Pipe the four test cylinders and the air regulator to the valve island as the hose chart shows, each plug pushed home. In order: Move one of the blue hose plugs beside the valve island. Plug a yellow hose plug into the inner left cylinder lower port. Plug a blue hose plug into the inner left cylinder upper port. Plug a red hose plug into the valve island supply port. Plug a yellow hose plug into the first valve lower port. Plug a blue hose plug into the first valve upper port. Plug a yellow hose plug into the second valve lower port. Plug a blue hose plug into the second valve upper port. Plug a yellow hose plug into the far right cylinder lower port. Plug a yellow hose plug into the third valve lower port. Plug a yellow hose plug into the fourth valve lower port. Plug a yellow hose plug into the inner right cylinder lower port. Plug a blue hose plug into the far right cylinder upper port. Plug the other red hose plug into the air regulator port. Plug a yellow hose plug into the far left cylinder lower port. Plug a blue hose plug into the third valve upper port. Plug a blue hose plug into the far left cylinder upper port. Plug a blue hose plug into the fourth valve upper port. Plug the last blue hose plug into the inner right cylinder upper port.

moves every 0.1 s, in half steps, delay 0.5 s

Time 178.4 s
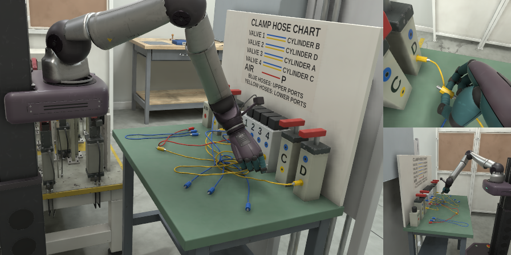C519 R561616502542588524527513405000t520536605i518557608m507545563r490543556l478542551e494502470

Rt501515491i504485490m500501498r500501498
Rt500511494i502488493
Rt500511495i502489494
R498498499499498502500i501488493m500500501r500500501
R500498500498496506500
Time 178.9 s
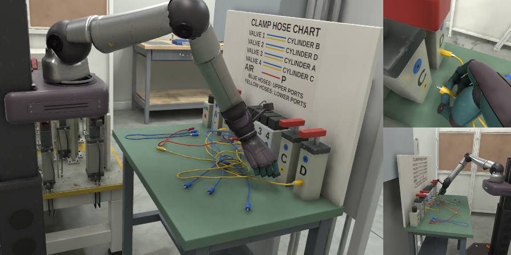C519 R569621507537587532539517409000t520535605i519557608m507545563r490543556l478542551e496508470

R504498501495490511500
R505498504491486518500
R505498504490484522500
R505498504490484522500
R505496504490484520500
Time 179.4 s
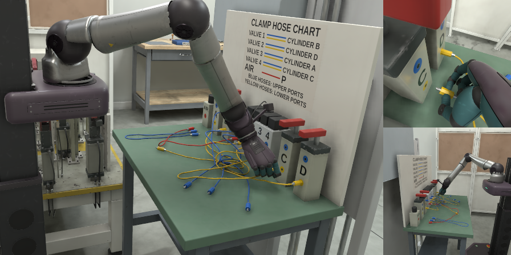C519 R569622507537587532539517409002t518535606i518557608m507546561r490544555l478543550e496508470

R507496504
R507498504
R509498505
R511498505
R512498508
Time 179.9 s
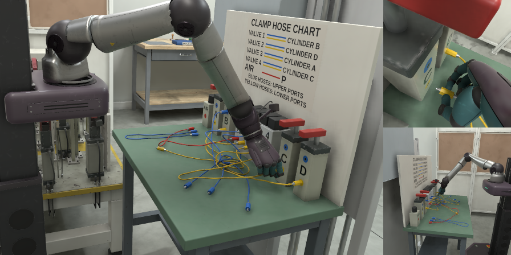C519 R569622507524592530544517412002t518535606i519557608m507546562r490544555l478543550e497507472

R512498508
R512498508
R510498507
hold
Rt503513493i502487492l501499501
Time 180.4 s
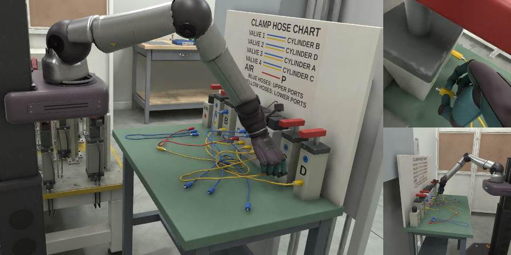C519 R572622508517594529548518414002t518535606i519557608m507546562r490544555l478543550e498508474

Rt503516491i502485490
Rt504518489i504483488
Rt503521487i504481486
Rt503523486i505479484
R501496504500500500500t504525484i506477482
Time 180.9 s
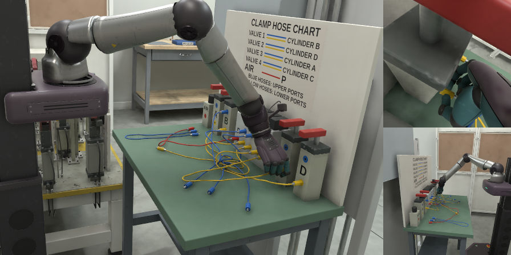C519 R574622508517594529547518414002t518535606i519557608m507546562r490544555l478543550e499509475

R503494505496510507500
R504494507494520513500t504525483
R507492510494520513500
R509494513
R513494512
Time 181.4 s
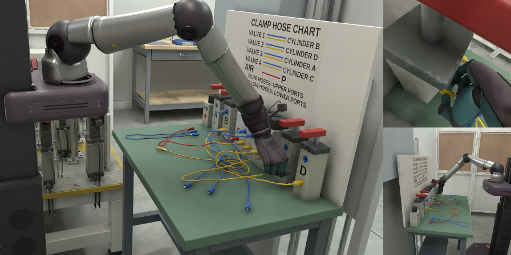C519 R574622509517594529547518414001t519535605i519557607m507546562r490544556l478542551e499509475

R517494513
R523494515500500500500
R524494517
R522494517t504524483i506476481
hold
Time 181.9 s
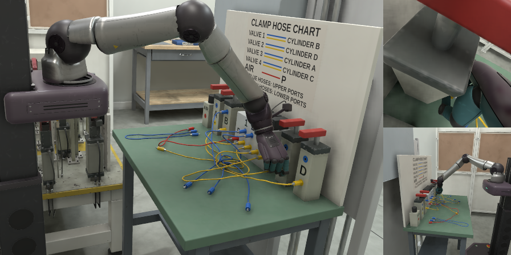C519 R574621509514596524537518409001t518536605i518557607m507546562r490544556l478542551e500511479

hold
hold
hold
R504494507t504514492i503484491
R496494505t500501499i500498499
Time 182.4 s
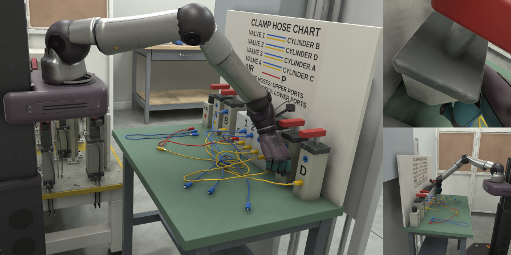C519 R576621510513596524536518409000t516536605i518558608m507546562r490544556l478542551e501513481

R495494505t500498500i500501500
R495494505t500496500i499503500
R492492500t501492501i500506499m500499502r500499502l500499501
R485484496t502494501i500506498m500499506r500498503l500499504
R473470484i500504498r500498507l500499503
R458458474501502498500t502499501i500501500m500500506r500499504l501499505
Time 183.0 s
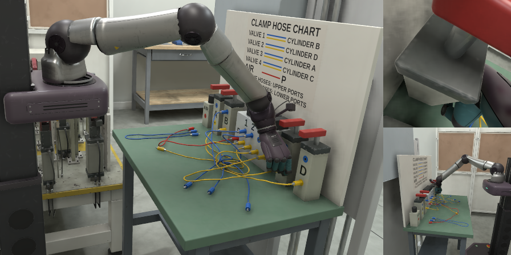C519 R576621510514596524537518409002t514536605i518560609m507546562r490544556l478542551e501512480

R441454467502512494500i500499500m500500506l500500503e469442462
R428456461504524487500m500499505r500500502l500500503
R430468460505542476500i500499500m500499504l500500502
R439478458503560468500r500500502
R453490460499576465500r500500502
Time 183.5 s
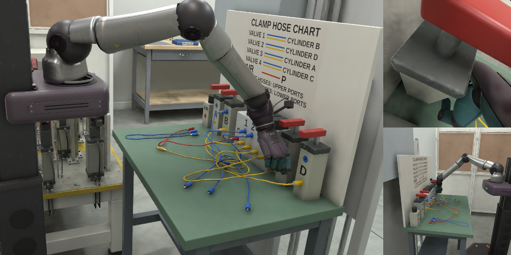C519 R573618510513596524537518409012t516529606i518567607m507545568r490541561l478540554e500509479

R465494463498586464500l501500501
R470496465494594469500e522524533
R472496465494598478500r500499501l500499501
R474496466493600488500l500499501
R476496466495602495500r500499501
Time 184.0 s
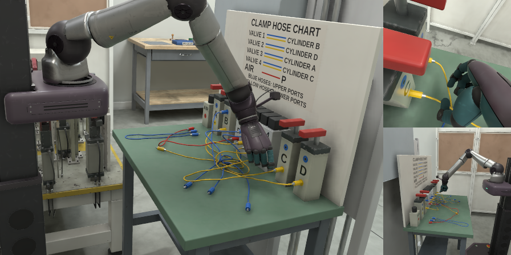C519 R562611501532592520516516403011t517528607i518566608m507543574r490541564l478540558e494498474

R477498464498602499500
R477498463500598500500
R474502453499588502500
R471508448499574502500
R473522449500554500500
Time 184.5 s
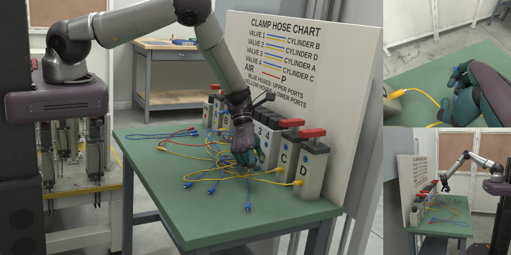C519 R557610493551585487454514412011t517528607i518566608m507543574r490540566l478539560e498501480

R477532456500534500500
R485536473500518500500
R491528487
R495518496
hold
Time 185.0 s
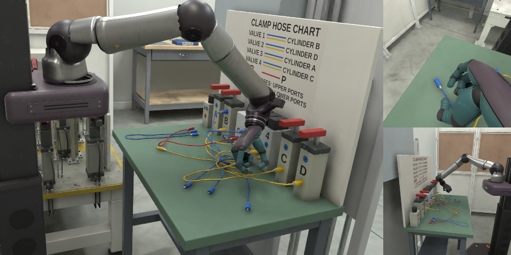C519 R551611483533585459411514456011t517528607i518566608m507543574r490540566l479539560e501510481

hold
hold
hold
R498496499505494504500
R498492499512486508500
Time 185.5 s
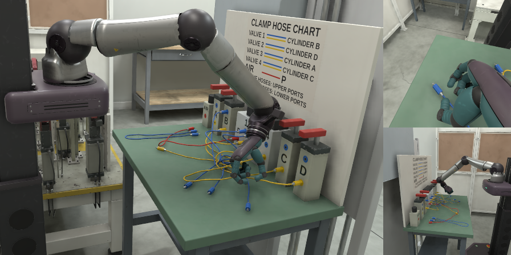C519 R549617478528585456407513466011t517528607i518566608m507543574r490540566l479539560e501516478

R499486498522472517500
R497482497532458528500
R497476497537442537500
R495474495539430546500
R494476490534420549500
R494480484526412547500
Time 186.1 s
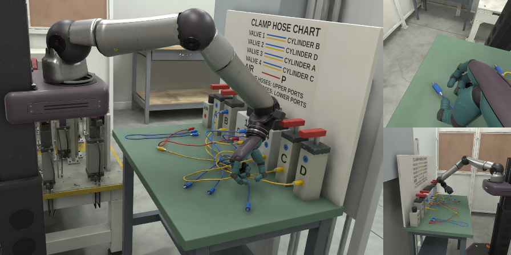C519 R549617478528587460408513462011t517528607i518566608m507543574r490540566l479539560e501515477

R493488479515406535500e481478472
R492498477507400521500e476468468
R490504475502396509500
R490508475499394504500
R492512477498394501500
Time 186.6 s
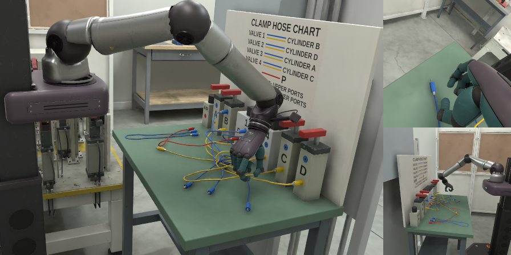C519 R548612478509599495435502424011t517528607i518566608m507543574r490540566l479539560e496510469

R493514479498396499500
R493514481500396500500e457464455
R493514481501396498500e453468452
R492518483501394498500e450476447
R494518486501394498500e452482449
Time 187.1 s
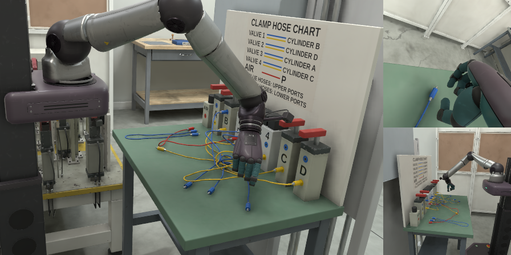C519 R546613473500600500502500400011t517528607i518566608m507543574r490540566l479539560e491502462

R493522488500398500500e453496445
R495524488500404500500
R496528491501418498500
R497530495501434498500
R497528497501456498500
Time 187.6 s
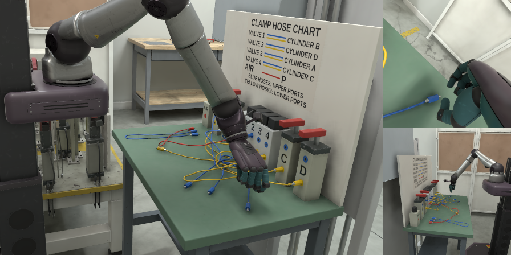C519 R546617469500600500569500428011t517528607i518566608m507543574r490540566l479539560e482496453

R498522499
R498512499502490499500
hold
hold
R499500502500500500500
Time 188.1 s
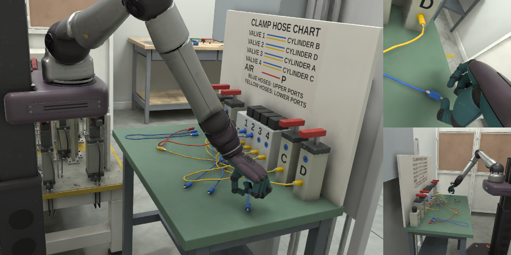C519 R546622468500600500596500472011t517528607i518566608m507543574r490540566l479539560e476498446

hold
hold
R498498499
hold
hold
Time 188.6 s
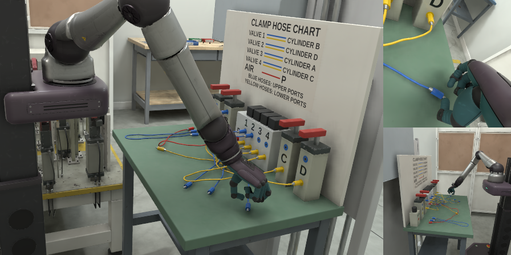C519 R545625468500600501598500479011t517528607i518566608m507543574r490540566l479539560e475501443

R498496499
hold
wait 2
R497504503
R498508506
R502518509
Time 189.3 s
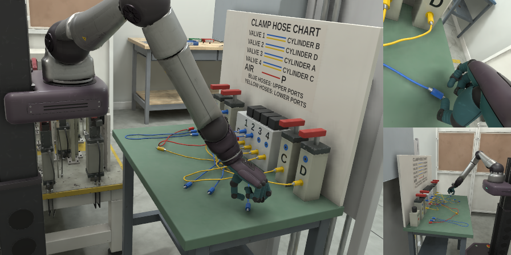C519 R546624467500600500598500479011t517528607i518566608m507543574r490540566l479539560e475501443

R503526511e510532494
R504532509498500499500e510538493
R500532506
R499524504
R498516501
hold
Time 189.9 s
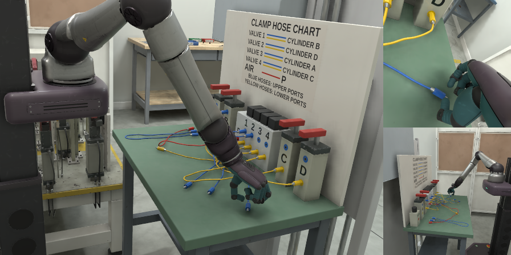C519 R546626468500600500598500479011t517528607i518566608m507543574r490540566l479539560e475502443

hold
R498500501
hold
hold
hold
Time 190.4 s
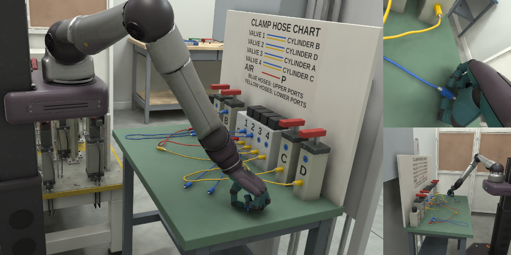C519 R546632469500600500598500479011t517528607i518566608m507543574r490540566l479539560e477509442

hold
hold
R498498501
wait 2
Rt500505500i500495500
hold
Ri500495500
Ri501495500
Rt501501500i501495500
Rt501498500i500499500
Rt501508495i501491495m500500498r500500498l500500499
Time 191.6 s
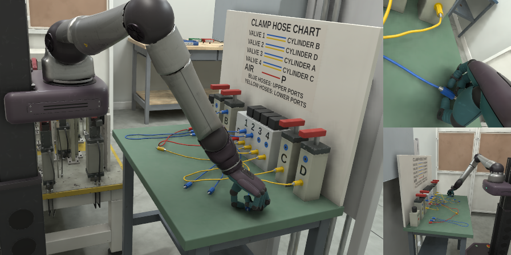C519 R546632469500600500598500479006t517532607i518562608m507543574r490540566l479539560e477509442

R498500501t502519488i503483488m500500497r500500497l501500497
Rt503526482i505478482m500500497
Rt503524484i505479483m500500497r500500497l501501497
R498496501500498500500t504525485i505476482m500500497r500500497l501500497
R498490501t504524485m500500497r500500497l500500498
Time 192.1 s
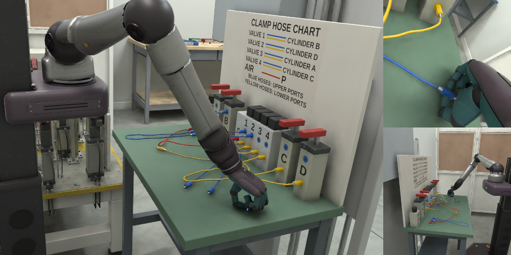C519 R547632469500600500598500479004t518532607i518559608m507543574r490540566l479539560e477509442

R498480501500490500500m500500497r500500497l500500498
R495470503500478500500m500500497r500500497l500500498
R486464506500460500500
R472462511500442500500i506475481m500500497r500501498l500501498
R458468517500426500500
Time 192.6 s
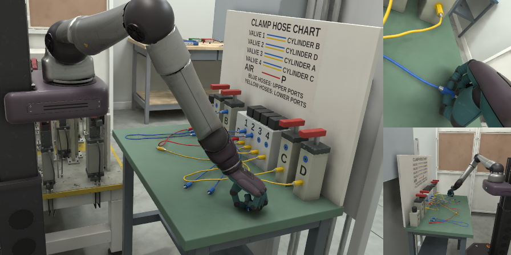C519 R546632469500600500598500480000t517536605i519558607m507544569r490540561l479539555e477508442

R447480520500418500500
R444496522500414500500m500501498r499501499l500501499
R444512522502416501500
R456526517502424501500
R470534512502440501500i506475480r500502499l500501500
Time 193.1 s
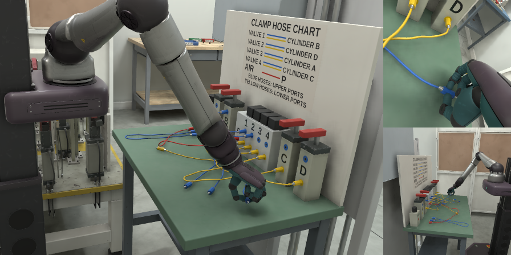C519 R544626471500600499600500503000t517536605i518558608m507544565r491540558l479540552e474503441

R484534506500458500500
R493526502500476500500
R498516501500488500500
hold
hold
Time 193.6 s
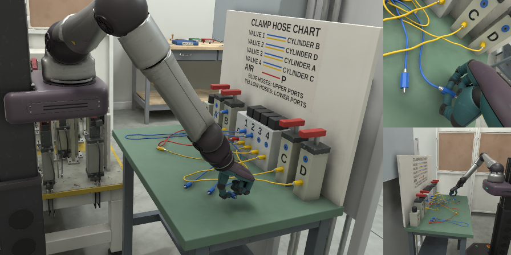C519 R534628475500600500580500559000t517536605i518558608m507545562r490542556l478541551e465507432

hold
hold
R498498501t502513493i503485491
Rt500500501i500499500
Rt500498500i500502500
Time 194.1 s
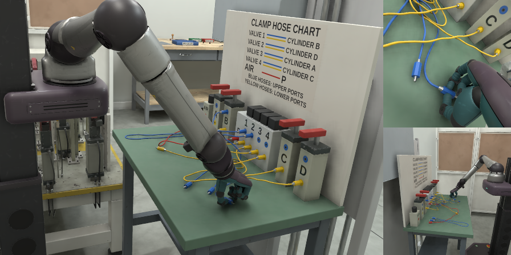C519 R534632475500600500573500568000t517536605i519558608m507545562r490543556l478542551e465512431

Rt500496501i500504500
Rt500494500i499507499m500499503r500499502l500499501
Rt500493501i499507499m500499506r500497503l501498505
Rt500497500i499504500r500499505l500499503
Rm500500506r500499503l501499505
R498494499i500499500m500500506r500500502l501499504
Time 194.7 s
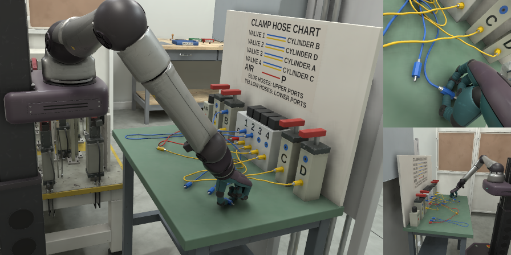C519 R533632475500600500573500568004t517533606i518560608m507545562r490543556l478542551e465512431

R500486500t501503499i501498499r500499505l501499504
R502474499t501505499i501495498m499500500r500500502l501500500
R504462495t501506498i501494498m500500497r500501498l500500497
R504456495r500500497l501500497e497460512
R504460495t499496501i499503501m500500502r500500502l500500502
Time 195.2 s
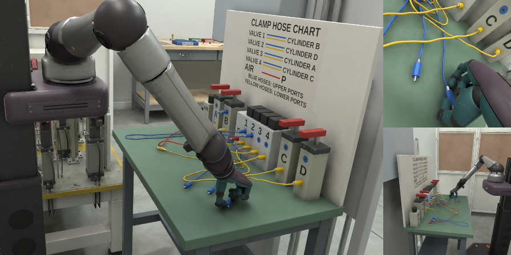C519 R533632475500600500573500568012t517528606i517566608m507543570r490541561l478540556e465512431

R502470499t499494502i499505502r500501503
Rr500501503
Rt500498501m500500502r500500502l500500501
R498496499
hold
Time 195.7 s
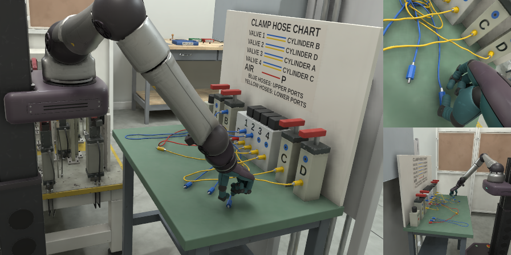C519 R534625474500600500573500568004t518533604i518561606m507543571r490540562l479539556e464505433

Rr500499501
hold
R498498501503506505500
R498498501507514510500
R498496499517528521500
R498494499525542530500
R499492498535556537500
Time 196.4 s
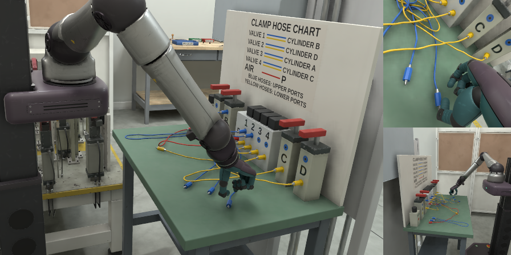C519 R535623474500600500573500568011t517528607i517566608m506543574r490541566l479539559e464504433

R499492498541568538500
R497490497544578535500
R496490499542586526500
R494490498531594515500
R494490498519598507500
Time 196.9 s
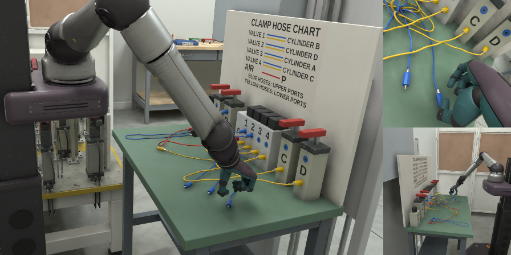C519 R534623474491599508581503558011t517528607i517566608m506543574r490540566l479539559e466502435

R492490500510602503500
R491490502504602501500
R491488502502602501500
R494486500500602500500e450602457
R496486501498602499500e486600477
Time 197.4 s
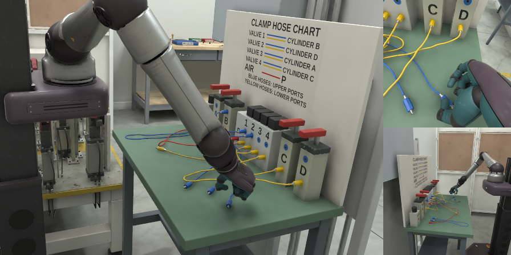C519 R534621475485589544599512510011t517528607i517566608m506543574r490540566l479539559e463503433

R495488503498604499500e518596495
R496488505498604499500e552584514
R496490505498604499500e573576529
R498490506498602499500e586574543
R500494506498604499500e593572553
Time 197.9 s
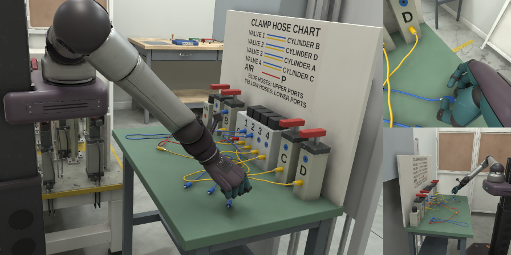C519 R534619475518586547581515443011t517528607i517566608m506543574r490540566l479539559e449515422

R502500509498604499500
R502504509498604501500
R501508511499602502500e595534576
R500510508499602502500e596496581
R502510509498602501500e597460585
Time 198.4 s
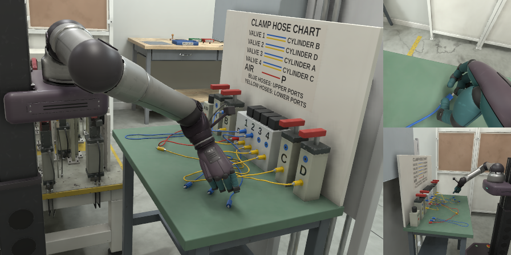C519 R535617474544587524523515404011t517528607i517566608m506543574r490540566l479539559e457532424

R502508507498604501500e590442587
R502506507498604499500e581440589
R503504505500604500500e567444581
R505506505501600498500e552466568
R505510505501596498500
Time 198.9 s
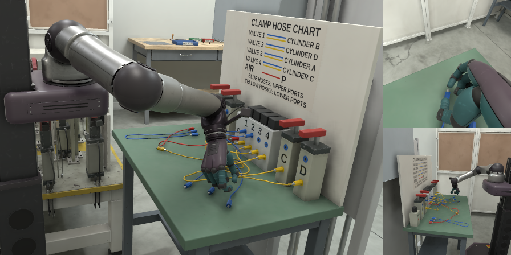C519 R535618474547587485447515417011t517528607i517566608m506543574r490540566l479539559e479540440

R503516505500580500500
R501520502500564500500
R499522502502542501500
R498518499
R498512499500510500500
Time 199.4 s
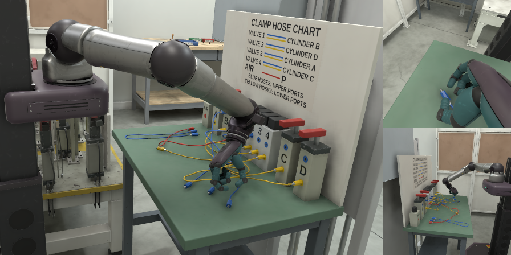C519 R535620474525587457405514472011t517528607i517566608m506543574r490540566l479539559e492532455

hold
hold
hold
R496502499500496500500
R495508496498494499500
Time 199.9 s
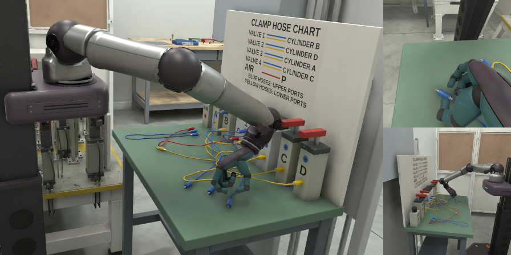C519 R535624474508587451401514508011t517528607i517566608m506543574r490540566l479539559e493537458

R491518493496488499500
R490526493494486498500
R491532493494486498500
R493530496
R494524498
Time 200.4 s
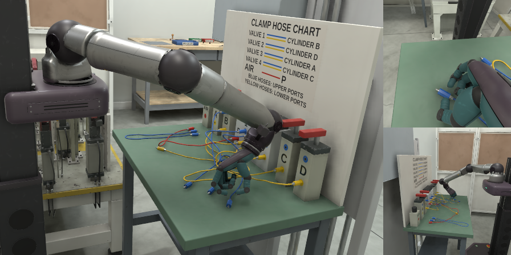C519 R535625474508587451401514508011t517528607i517566608m506543574r490540566l479539559e494537458

R496516499498498499500
hold
hold
hold
Rt500505500i500496501
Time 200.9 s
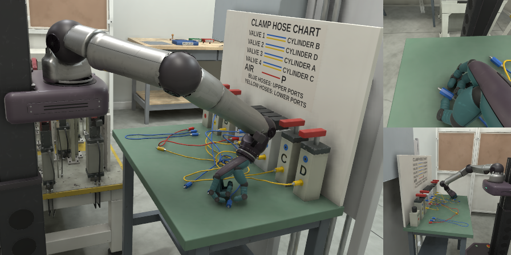C519 R534630472512585449401514500011t517528607i517566608m506543574r490540566l479539559e494539459

hold
Ri500496501
Rt500502500i500495500
hold
Rt501501498i501496498
Rt502513492i503488492m500500497r500500498l500500498
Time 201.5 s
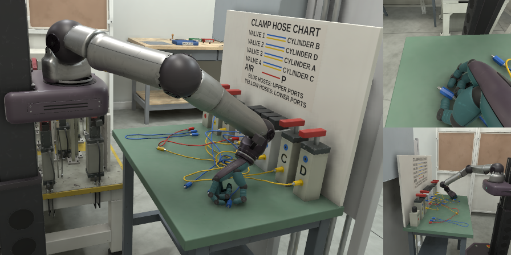C519 R534632472513585448401514499008t517530607i518563607m506543574r490540566l479539559e494540459

Rt503523485i505480485r500500497
R498498499t503524484i504478483m500500497l501500497
R498492501t504525484i504476483m500500497r500500497
R498478501500492500500t504526483i505476482m500500497r500500497l501501498
R498464499500482500500t504522486i505478485m500500497r500500497l500500498
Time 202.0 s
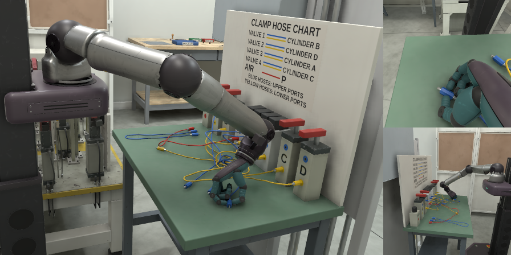C519 R534632472513585449401514499003t517533607i518559608m506543574r490540566l479539559e494540459

R502450499500466500500t502518489i504482488m500500497r500500497l500500498
R510442501500448500500t502513492i503485490m500500497r500500497l500500498
R520440502498432499500t502511494i503488492m500500497l500501498
R531442500498420499500t501511494m500500497r500501497l500501498e494434492
R537448500498414499500e487436486
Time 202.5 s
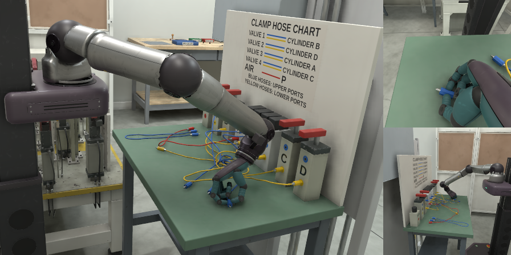C519 R534631472513585449401514498000t518535606i518558608m506543569r490540562l479540556e494539459

R544452500500410500500
R548456501500410500500m500501499r499501499l500501499
R549458501498408499500
R551460502501408498500
R553462502505410497500t503514491i500485489m500501499r500502500e454444456
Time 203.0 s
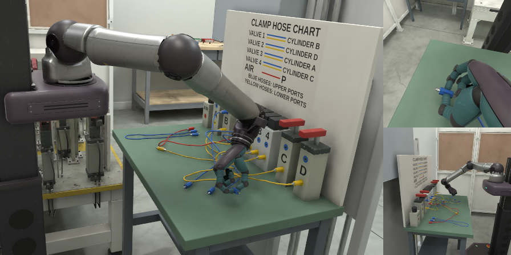C519 R538620473531585457408515463001t518535606i521558608m507543565r491540558l479541552e493528457

R554464500518414495500t503517489i500483487
R554466500535420495500t504520487i502480485
R556466501551426496500t504522486i504479484
R555466503560434500500t504524483i505477481
R559466504567440504500t504525482i506476480r500500499e424538423
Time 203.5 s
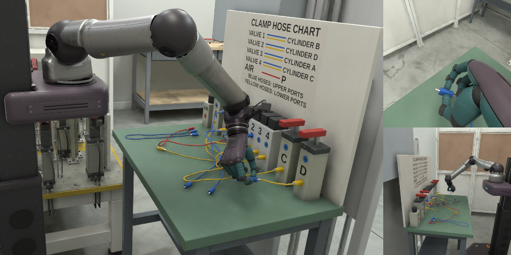C519 R550611474552585487454515413001t517535606i522558608m506544563r490541556l478542551e487512452

R562466507571446507500e444578434
R565468512570452511500e471610455
R564476522567456514500
R559488535558464516500
R546502544544472512500
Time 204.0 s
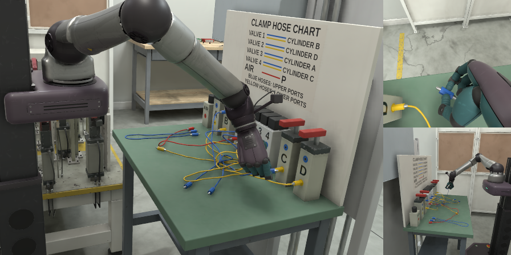C519 R561605476546580538503541409001t519535606i518557608m506545562r490543556l478542551e471509436

R531508544529480508500
R519510536
R510508524t502522485i505478483
Rt502518489i504482487m500501499r499501499l500501499
R500500506t501514492i503485490m500501498r499501498
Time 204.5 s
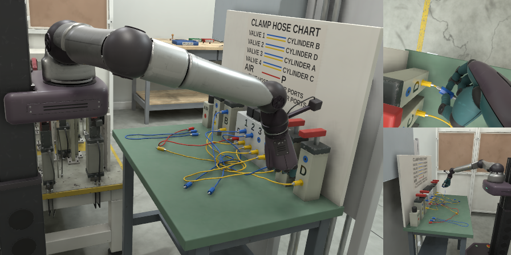C519 R572600481524559577520575437001t519535606i518557608m506545562r490543556l478542551e470527432

Rt501510494i502488492m500500499r500501499
R498498501
hold
hold
Rt504513493i494489492m500500501r500500501l500499501
